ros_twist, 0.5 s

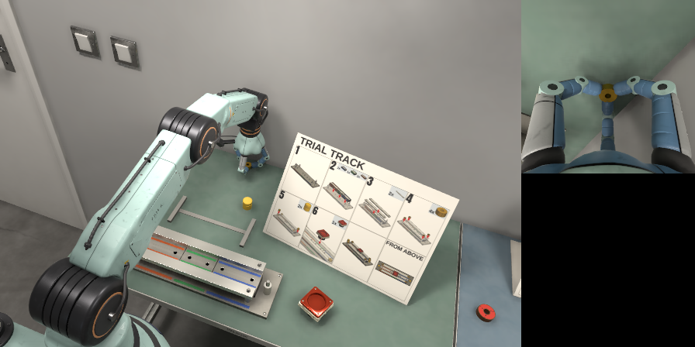R 675 -52 14, 0 0 -100, 100 0 0, 19, tips 0 -18 132, 15 8 132, -15 8 132. Base. Camera -270 -376 1011, 67 20 -71, 34 -94 6

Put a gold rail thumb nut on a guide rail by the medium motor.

twist: {linear: {x: -0.059, y: 0.000, z: 0.103}, angular: {x: 0.00, y: 0.00, z: 0.00}}
gripper: {position: 0.004}
thumb: {thumb_x: 0.000, thumb_y: 0.000, thumb_z: 0.000}
index: {index_x: 0.000, index_y: 0.000, index_z: 0.000}
middle: {middle_x: 0.000, middle_y: 0.000, middle_z: 0.000}
cmd_vel: {linear: {x: 0.000, y: 0.000}, angular: {z: 0.000}}
